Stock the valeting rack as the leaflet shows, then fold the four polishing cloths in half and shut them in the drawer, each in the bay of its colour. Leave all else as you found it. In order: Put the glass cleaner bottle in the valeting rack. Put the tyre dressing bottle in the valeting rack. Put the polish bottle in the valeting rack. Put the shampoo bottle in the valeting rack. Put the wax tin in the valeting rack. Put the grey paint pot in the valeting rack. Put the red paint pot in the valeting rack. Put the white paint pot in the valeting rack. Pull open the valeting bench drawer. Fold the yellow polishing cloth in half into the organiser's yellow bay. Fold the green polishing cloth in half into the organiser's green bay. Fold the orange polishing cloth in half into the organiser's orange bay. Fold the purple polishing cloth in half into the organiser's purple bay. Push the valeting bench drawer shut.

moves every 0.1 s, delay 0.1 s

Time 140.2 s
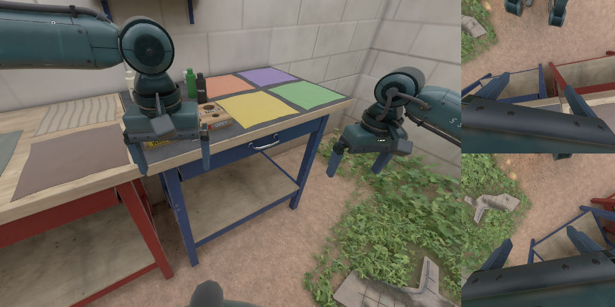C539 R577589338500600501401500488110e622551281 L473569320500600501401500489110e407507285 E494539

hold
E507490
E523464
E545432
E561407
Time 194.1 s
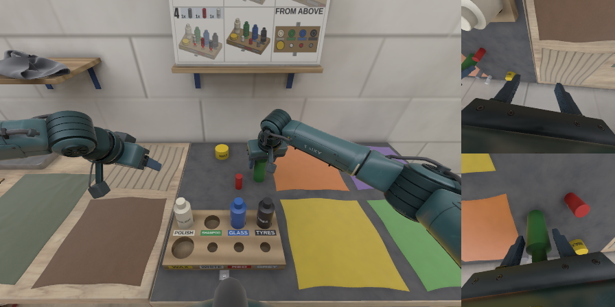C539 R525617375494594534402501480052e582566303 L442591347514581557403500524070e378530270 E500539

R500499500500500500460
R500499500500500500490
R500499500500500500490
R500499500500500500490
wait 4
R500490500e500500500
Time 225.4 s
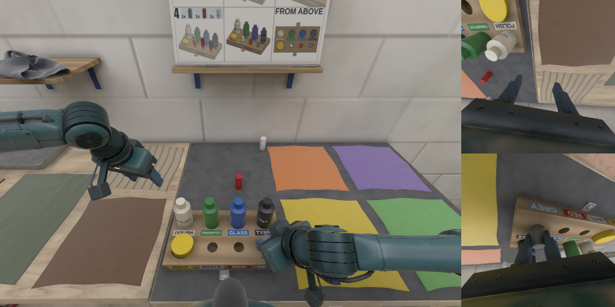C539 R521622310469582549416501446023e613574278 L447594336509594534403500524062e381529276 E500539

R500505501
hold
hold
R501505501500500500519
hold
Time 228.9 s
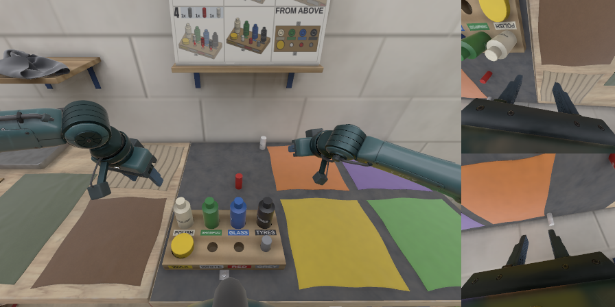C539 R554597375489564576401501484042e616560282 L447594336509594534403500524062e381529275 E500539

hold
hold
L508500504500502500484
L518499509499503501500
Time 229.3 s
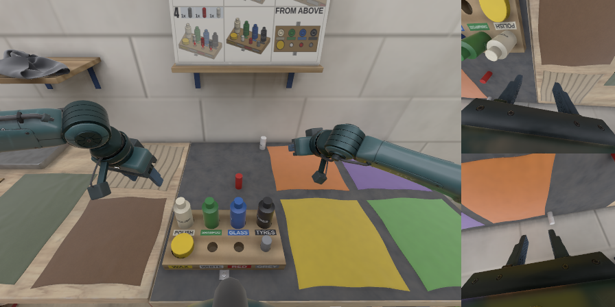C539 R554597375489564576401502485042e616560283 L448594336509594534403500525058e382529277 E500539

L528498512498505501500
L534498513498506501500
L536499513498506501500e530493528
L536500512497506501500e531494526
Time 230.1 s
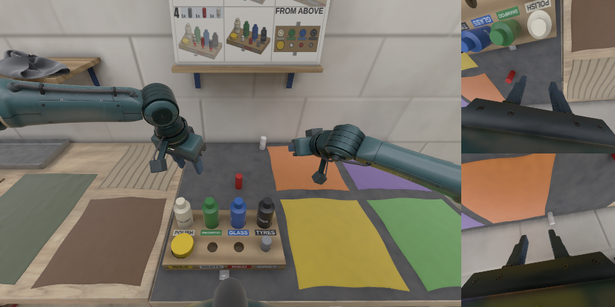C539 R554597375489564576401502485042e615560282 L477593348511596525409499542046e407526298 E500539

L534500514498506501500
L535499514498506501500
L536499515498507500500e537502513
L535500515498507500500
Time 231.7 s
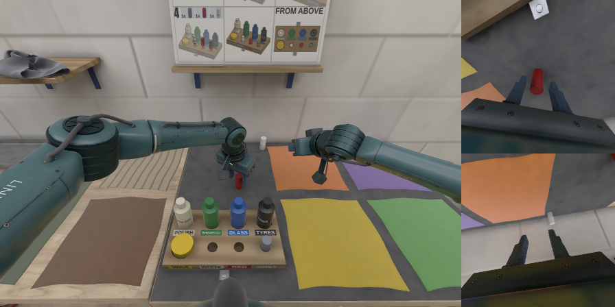C539 R554597375489564576401501485042e616560282 L507624364512598518417500556046e444548309 E500539

hold
hold
L500500501500500500460
L500500500500500500460
L500500500500500500460
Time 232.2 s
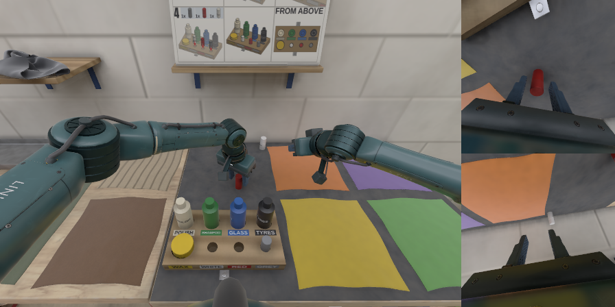C539 R554597375489564576401501485042e616560282 L507624365512598518417500556037e445548309 E500539

L500500500500500500467
hold
hold
L500500500
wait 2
L500490499
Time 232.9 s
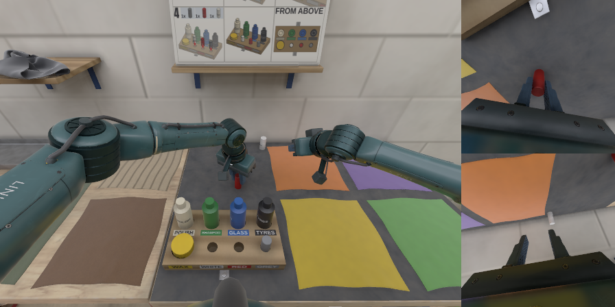C539 R554597375489564576401501485042e616560282 L507624364512598518417500556023e445548309 E500539

L500478498
L499466498e493478501
L499458498e493473500
L498455497
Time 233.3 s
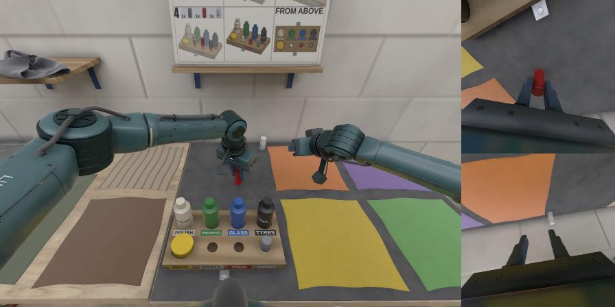C539 R554597375489564576401501485042e616560282 L507616364512598518417500556023e443543309 E500539

L498456496
L498457495
L499459493
L500466488500498500500e493478496
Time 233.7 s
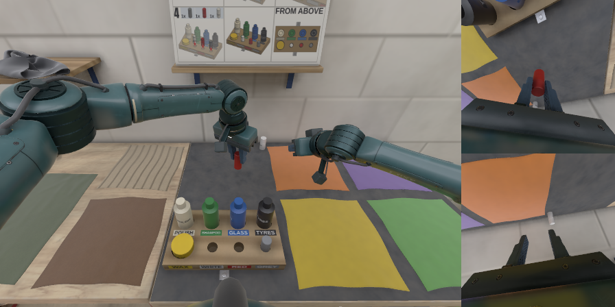C539 R554597375489564576401501485042e616560282 L506597362512598518417500556023e439533309 E500539

L501474481500496500500
L501485471500493500500
L501494463499490500500
L500499458499489500500e489486495
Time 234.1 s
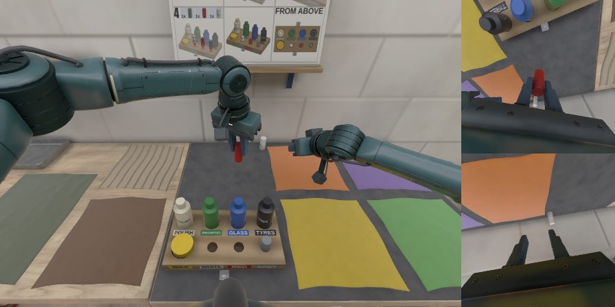C539 R554597375489564576401501485042e615560282 L506585354511597519414500551023e435525307 E500539

L500501457500489500500e491486495
R500500500 L499501456500489500500e493487495
L498501456499489500500e494488495
L498502457499489500500e497490496
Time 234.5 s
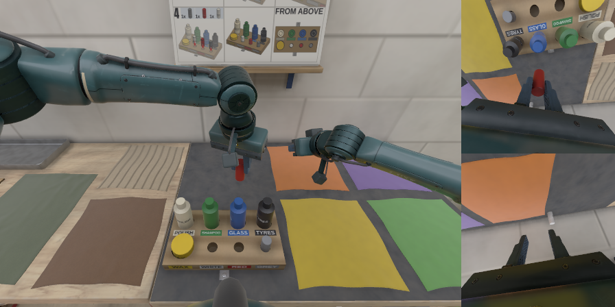C539 R554597375489564576401501485042e616560282 L506585335508597521407500536023e431519305 E500539

L498502458499489500500e500490496
L499502458499489500500e503490497
L499504461500490500500e506492498
L499512470500492500500e508498500
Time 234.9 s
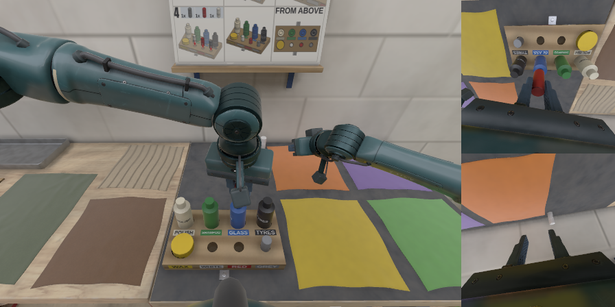C539 R554597375489564576401501485042e615560282 L505586315504598522402500518023e431513303 E500539

L500522480499495500500e509505503
L500532492
L500539500
L501543503
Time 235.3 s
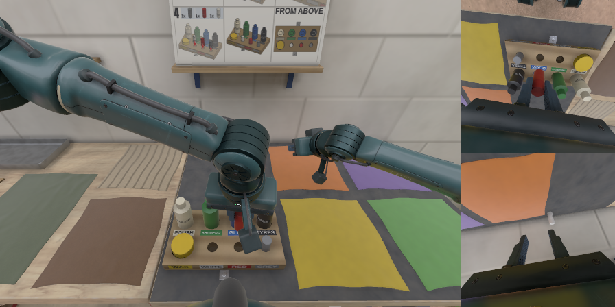C539 R554597375489564576401501485042e615560283 L505594308503598521401500512023e434516304 E500539

L502542502
L501533501
L499522500e507510502
L499510500e503503501
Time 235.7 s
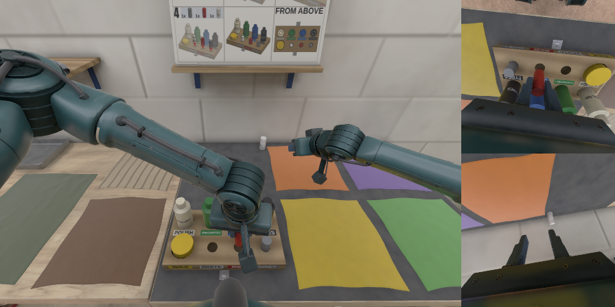C539 R554597375489564576401501485042e615560282 L506611308503598521401500512023e437526307 E500539

L500503500
hold
L500500500
hold
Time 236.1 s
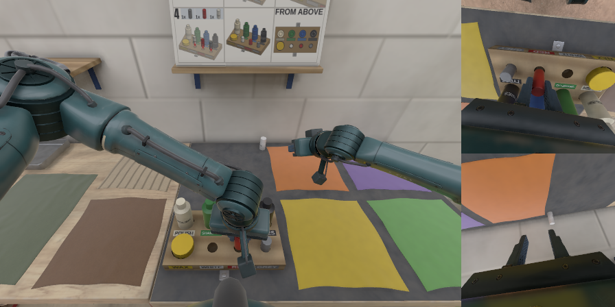C539 R554597375489564576401501485042e615561282 L505615308503598521401500512023e438527308 E500539

L500500500
L500502499
L500504499
L500506499
L500508500
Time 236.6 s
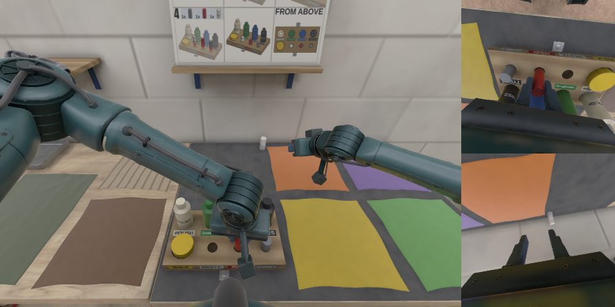C539 R554597375489564576401501485042e615561282 L505615308503598521401500512023e438528308 E500539

L500508500
L500505500
hold
hold
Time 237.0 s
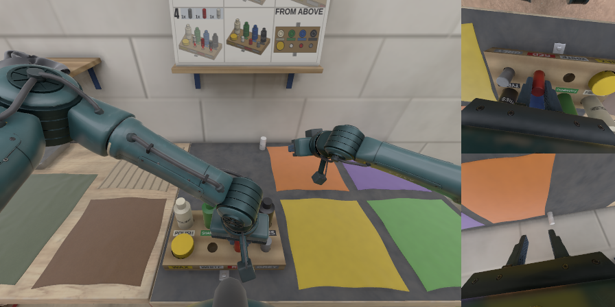C539 R554597375489564576401501485042e615561282 L505618308503598521401500512023e439530308 E500539

L500500500
hold
L500502500
L500505500
L500506499
L499506499
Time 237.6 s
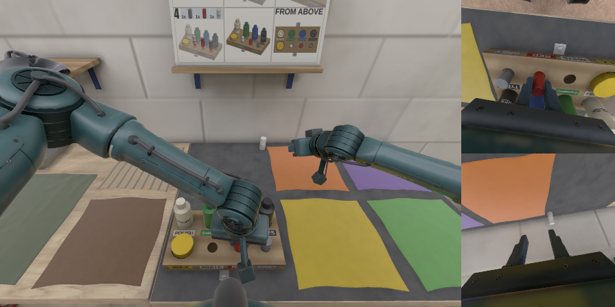C539 R554597375489564576401501485042e615561282 L505620308503598521401500512023e439531308 E500539

L499506499
L500506500
hold
hold
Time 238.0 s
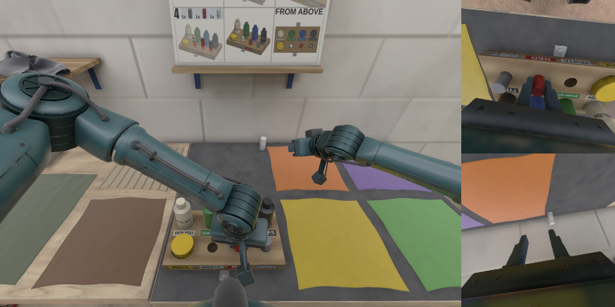C539 R554597375489564576401501485042e615561282 L505622308503598521401500512023e439532309 E500539

hold
L500501500500500500518
hold
hold
hold
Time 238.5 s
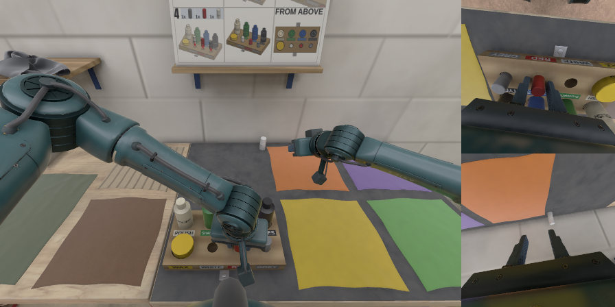C539 R554597375489564576401501485042e615561282 L505623308503598521401500512038e439533309 E500539

hold
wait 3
L500490499
L500479498e498484497
L501468497
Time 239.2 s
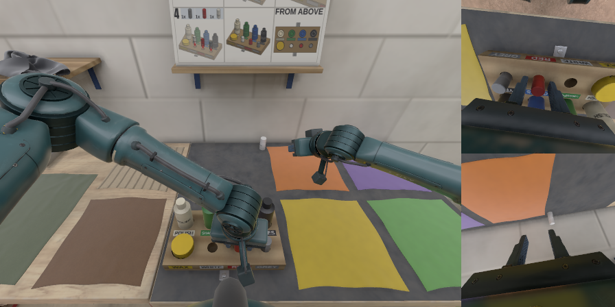C539 R554597375489564576401501485042e615560282 L505621308503598521401500512041e439532309 E500539

L501461496
L500458496
L497460496
L490465500
